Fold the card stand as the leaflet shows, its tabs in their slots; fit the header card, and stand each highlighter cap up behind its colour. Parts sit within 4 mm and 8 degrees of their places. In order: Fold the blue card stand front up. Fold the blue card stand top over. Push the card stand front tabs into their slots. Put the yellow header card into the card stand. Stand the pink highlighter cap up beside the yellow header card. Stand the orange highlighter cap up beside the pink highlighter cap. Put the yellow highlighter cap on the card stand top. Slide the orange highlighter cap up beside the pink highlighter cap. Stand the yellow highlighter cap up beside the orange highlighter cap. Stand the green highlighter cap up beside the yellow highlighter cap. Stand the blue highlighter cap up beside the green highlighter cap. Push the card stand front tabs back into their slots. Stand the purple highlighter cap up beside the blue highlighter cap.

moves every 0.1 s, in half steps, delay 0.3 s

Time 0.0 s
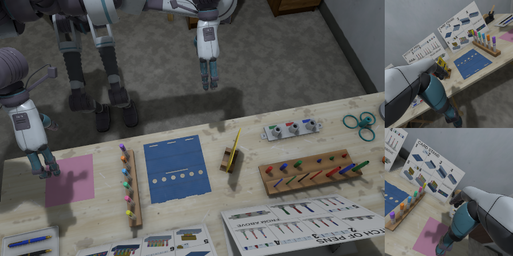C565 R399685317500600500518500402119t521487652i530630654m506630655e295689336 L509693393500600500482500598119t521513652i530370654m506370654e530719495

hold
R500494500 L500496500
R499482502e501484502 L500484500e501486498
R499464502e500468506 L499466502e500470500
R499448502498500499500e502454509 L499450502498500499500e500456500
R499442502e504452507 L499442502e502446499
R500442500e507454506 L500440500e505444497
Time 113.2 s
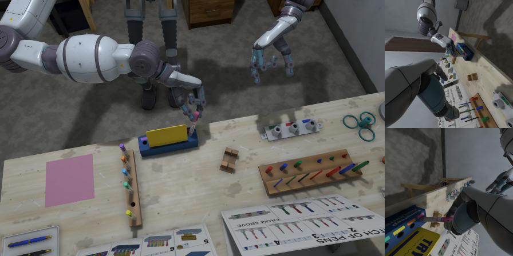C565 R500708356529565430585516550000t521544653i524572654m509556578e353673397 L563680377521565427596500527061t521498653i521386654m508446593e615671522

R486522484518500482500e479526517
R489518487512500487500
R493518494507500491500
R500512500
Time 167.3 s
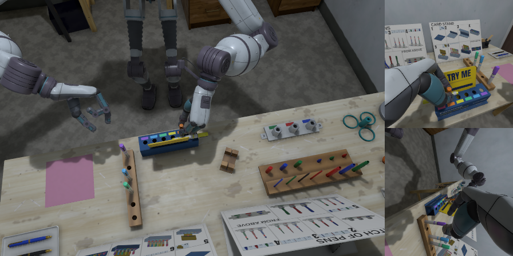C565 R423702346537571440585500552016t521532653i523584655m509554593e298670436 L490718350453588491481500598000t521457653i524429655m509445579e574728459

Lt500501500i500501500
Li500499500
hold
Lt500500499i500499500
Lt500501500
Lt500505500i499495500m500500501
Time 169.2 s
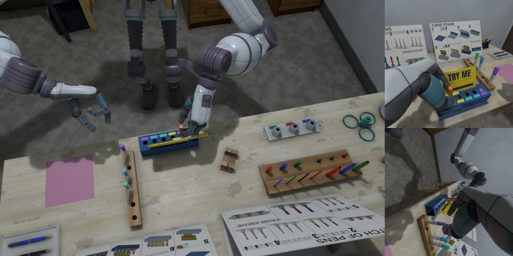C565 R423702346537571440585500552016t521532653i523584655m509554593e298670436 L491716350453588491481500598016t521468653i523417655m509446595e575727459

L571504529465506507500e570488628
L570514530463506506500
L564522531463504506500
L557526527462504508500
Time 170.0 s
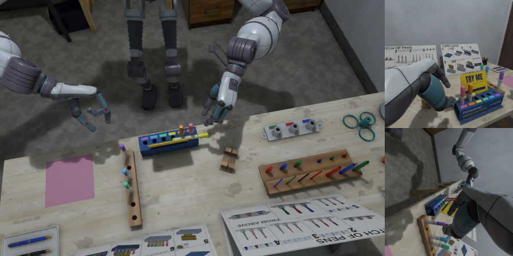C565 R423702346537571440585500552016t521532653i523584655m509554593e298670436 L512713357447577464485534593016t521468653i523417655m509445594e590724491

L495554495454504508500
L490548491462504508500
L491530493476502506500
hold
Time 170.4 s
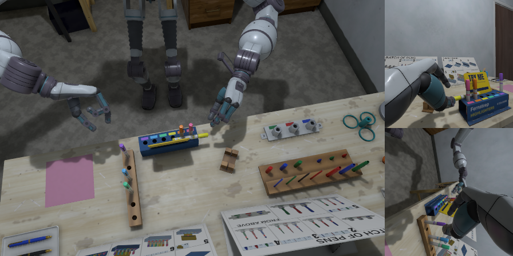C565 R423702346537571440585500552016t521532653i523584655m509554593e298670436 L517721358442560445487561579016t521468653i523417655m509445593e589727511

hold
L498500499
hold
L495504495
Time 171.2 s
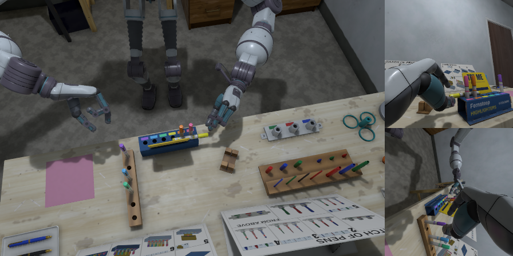C565 R423702346537571440585500552016t521532653i523584655m509554593e298670436 L515726356440549437486571569016t521468653i523417655m509445593e587729513

L482518476
L484514483502502501500
L492504491
hold
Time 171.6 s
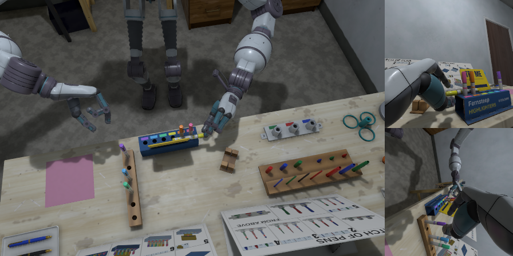C565 R423702346537571440585500552016t521532653i523584655m509554593e298670436 L511730351439550439488571570016t521468653i523417655m509445593e587729507

hold
hold
Lt500499500
Lt500495500i500504500
hold
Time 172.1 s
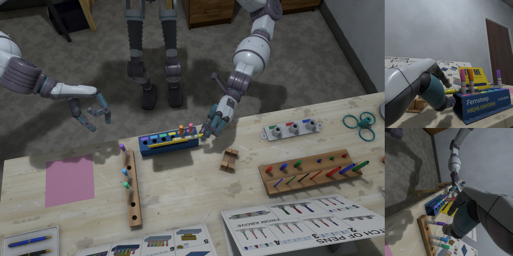C565 R423702346537571440585500552016t521532653i523584655m509554593e298670436 L510731349438550440489570570016t521468653i523417655m509445593e586730504

Lt500496500i500504500
Lt500496500i500504500
Li500504500
Lt500496500i500504500
Lt500496500i500505500
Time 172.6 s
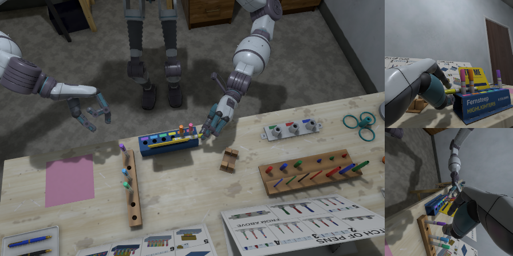C565 R423702346537571440585500552016t521532653i523584655m509554593e298670436 L510731349438550440489570570009t521463653i523421655m509445593e586730504

Lt500496500
Lt500499500i500501500
Lt501492497i502508497m500501498
Lt502482494i503518493m500501496
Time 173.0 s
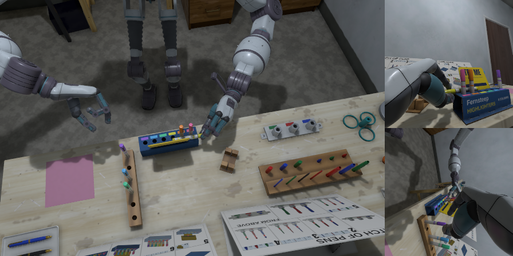C565 R423702346537571440585500552016t521532653i523584655m509554593e298670436 L510731349438550440489570570002t521459653i524426655m509445593e586730504

Lt503474490i505525489
Li504524490m500500496
Lm500500496
Lm500500496
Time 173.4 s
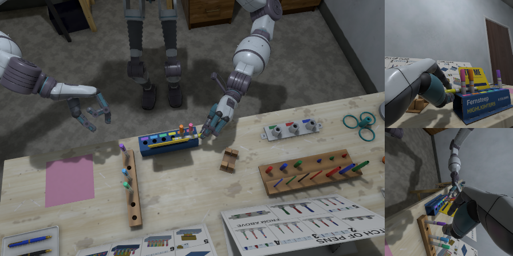C565 R423702346537571440585500552016t521532653i523584655m509554593e298670436 L510731349438550440489570570000t521457653i525428654m509446591e586730504

Lt505476491m500500496
hold
Lt506476491i504523491m500500496
hold
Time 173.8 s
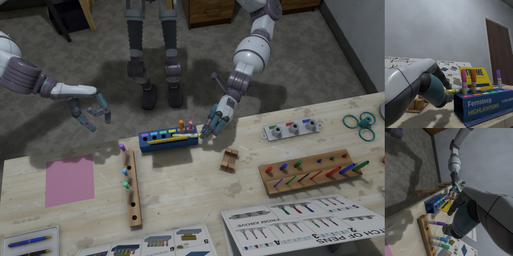C565 R423702346537571440585500552016t521532653i523584655m509554593e298670436 L510731350438550440489570570000t520456652i524429654m509446586e586730504

Lm500500496
L510500501
L526500503m500499498
L541500508
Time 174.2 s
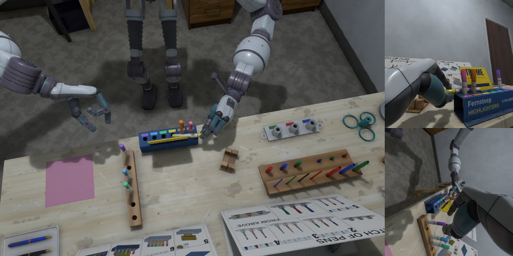C565 R423702346537571440585500552016t521532653i523584655m509554593e298670436 L510731350438550440489570570000t520456652i524429654m509446581e586730504

L547500509
L550500508
L552498507
L554498507
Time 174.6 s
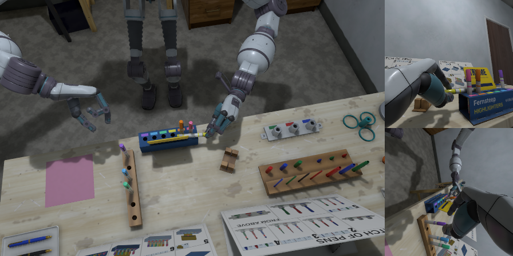C565 R423702346537571440585500552016t521532653i523584655m509554593e298670436 L515731350438550440489570570000t520456652i524429654m509445579e590725505

L554498509
L551498510499500498500
L549494510499500496500
L538478513499502483500
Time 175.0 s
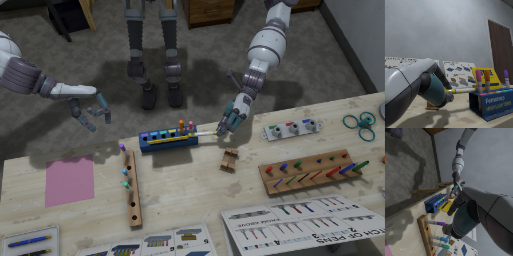C565 R423702346537571440585500552016t521532653i523584655m509554593e298670436 L526731352438550440489570570000t520456652i524429654m509445579e599713506

L516458517500502465500
L496440520499502452500
L488436521498502448500t507475491m500499500
L486436521499504446500
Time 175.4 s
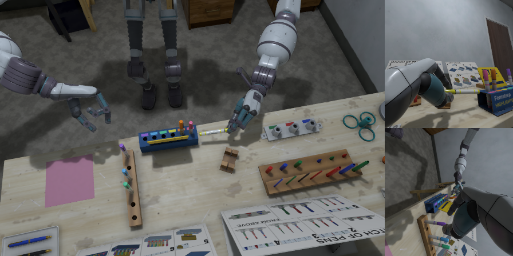C565 R423702346537571440585500552016t521532653i523584655m509554593e298670436 L535728354442554439495572569000t520456652i524429654m509445579e606701508

L482440520499504446500
L468446518500504448500
L451456517500502448500
L437460517498502448500
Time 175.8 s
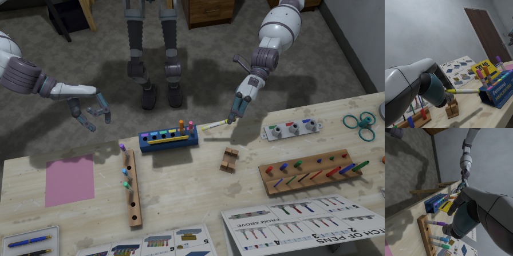C565 R423702346537571440585500552016t521532653i523584655m509554593e298670436 L533717359464571440522569569000t521456653i524428654m509444579e609694511

L431466516498502449500e490520441
L429468515500504450500e479544429
L429472517500504450500e461570418
L427472517500504450500e446588406
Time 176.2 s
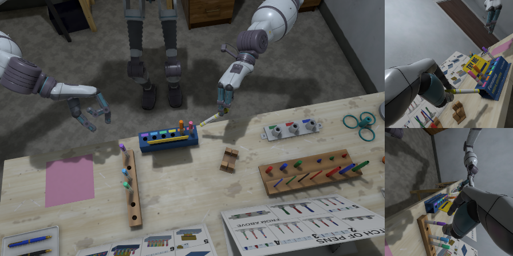C565 R423702346537571440585500552016t521532653i523584655m509554593e298670436 L524708362491579439546558567000t521456653i524428654m509444579e610691505

L423476513498502448500e426598387
L419480508500502448500e404604371
L411490499500502448500e384600361
L403498491500504448500e381574356
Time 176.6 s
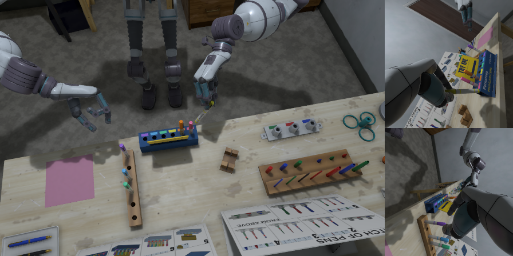C565 R423702346537571440585500552016t521532653i523584655m509554593e298670436 L512703365517577438565539566000t521456653i524428654m509444579e603704490

L399508484500502448500e387542357
L399510482500502450500e391520365
L399510482499502452500
L409510478500502456500
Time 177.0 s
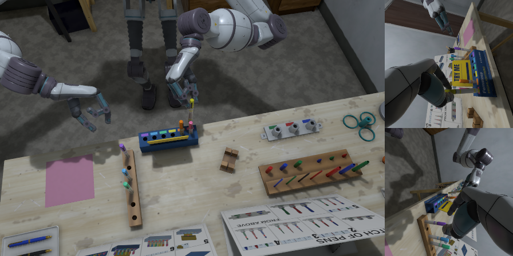C565 R423702346537571440585500552016t521532653i523584655m509554593e298670436 L495700365541565436576514564000t522456653i524428654m509444579e582722464

L426512467501502467500
L451514459502502480500
L473512457500500492500
L487508465
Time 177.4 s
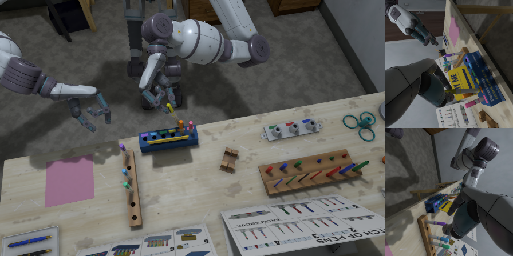C565 R423702346537571440585500552016t521532653i523584655m509554593e298670436 L477702360559548435577490563000t522456653i524428654m509444579e561725439

L495504480
hold
hold
hold
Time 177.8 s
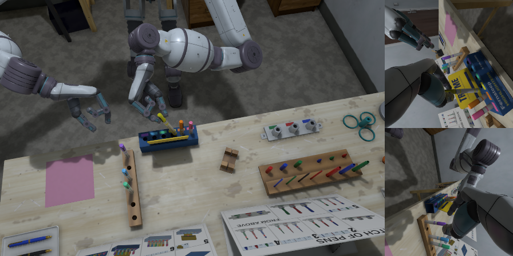C565 R423702346537571440585500552016t521532653i523584655m509554593e298670436 L471704353562545436576485563000t522456653i524428654m509444579e552724432

hold
L495508505
L490514507
L490512507
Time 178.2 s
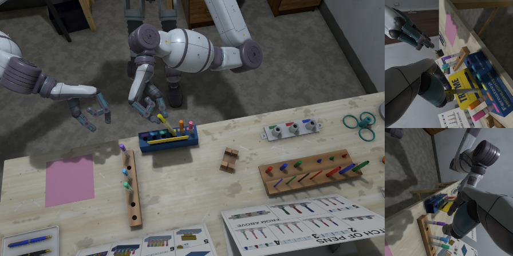C565 R423702346537571440585500552016t521532653i523584655m509554593e298670436 L471704353562545436576485563000t522456653i524428654m509444579e552724432

hold
L500500500
hold
hold
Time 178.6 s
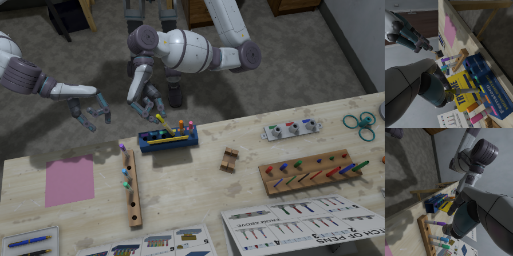C565 R423702346537571440585500552016t521532653i523584655m509554593e298670436 L470706354562545436576485563000t522456653i524428654m509444579e552726433

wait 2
L502502501
L502504501
L500508500
L496508501
L496508501
L496508501
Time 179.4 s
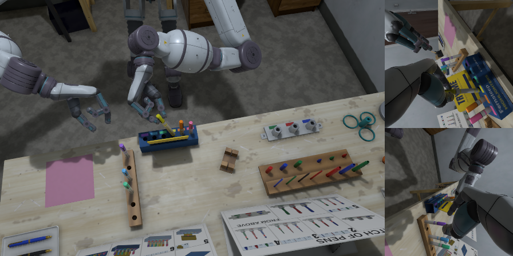C565 R423702346537571440585500552016t521532653i523584655m509554593e298670436 L470706354562545436576485563000t522456653i524428654m509444579e552726433

L498508501
L499506502
hold
L500502500
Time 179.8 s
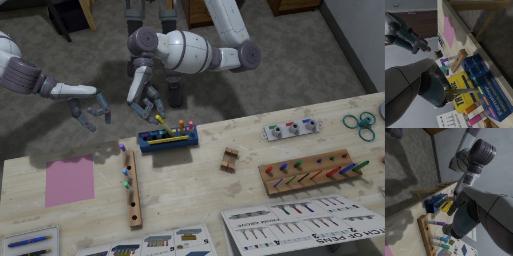C565 R423702346537571440585500552016t521532653i523584655m509554593e298670436 L469708354562545436576485563000t522456653i524428654m509444579e552726433

hold
hold
L514500496503500511500
L527500491508500523500
L539502488510500530500e543498533
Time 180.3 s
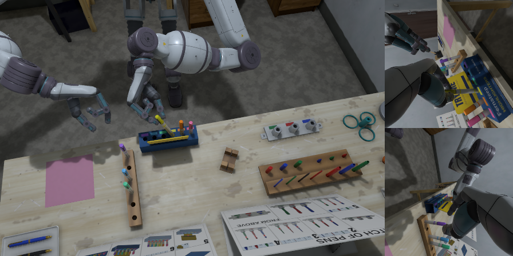C565 R423702346537571440585500552016t521532653i523584655m509554593e298670436 L469708354562545435576485563000t522456653i524428654m509444579e552727434

L539504486510502532500
L537510488510502532500
L532518490510500532500
L521526493508500523500
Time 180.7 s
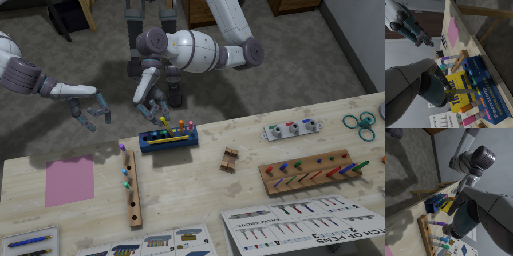C565 R423702346537571440585500552016t521532653i523584655m509554593e298670436 L474709352554557438578493562000t522456653i524428654m509444579e556727437

L511532497504500514500
L505532497
L502530501499500502500
L500516500
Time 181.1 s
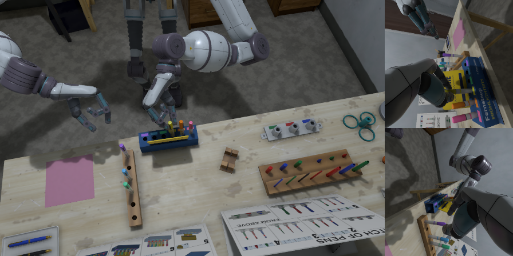C565 R423702346537571440585500552016t521532653i523584655m509554593e298670436 L479713351542570442578504562000t522456653i524428654m509444579e563728445

hold
hold
hold
Lt503487496i502512496
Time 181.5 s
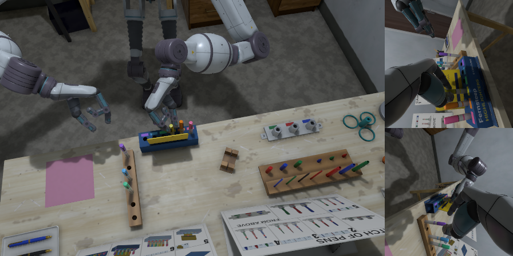C565 R423702346537571440585500552016t521532653i523584655m509554593e298670436 L479718351541570442578505562000t522456653i524428654m509444579e564730449

L500502500t501500500i500501500
Lt500501500i500499500
hold
Lt501500500i500499500
Lt501501500
Lt501502500i500498500
Lt500502499
hold
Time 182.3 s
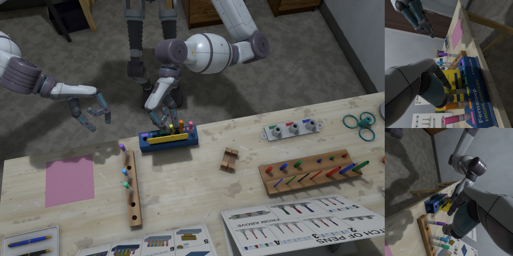C565 R423702346537571440585500552016t521532653i523584655m509554593e298670436 L479718351541570442578505562004t522459653i524426655m509444579e564730449

Lt500501500i500499500m500502504
Li500499500m500501504
Li499498500m500501509
L497494503m500500505
L490480512t500501501
